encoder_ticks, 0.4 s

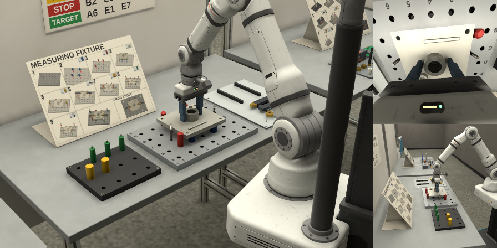R joints 22 31 109 0 39 -8, 526 -189 81, 0 0 -100, 26 97 0, 64. Torso joints 535. Camera -390 1185 949, 49 -72 -48, -83 -56 0
2300,2405,3294,2051,2497,1962,64,535

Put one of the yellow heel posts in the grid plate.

2290,2360,3284,2051,2551,1973,38,535
